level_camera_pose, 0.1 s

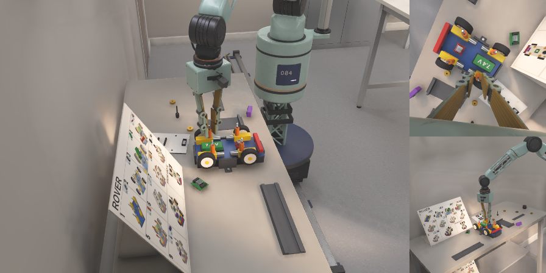R -2 705 1039, 0 100 0, -88 0 -48, 24. Base. Camera 798, -2 58 81, 100 3 0
R499676510500600500412500452024 B500500500

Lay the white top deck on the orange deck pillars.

R499671510500600500412500452029
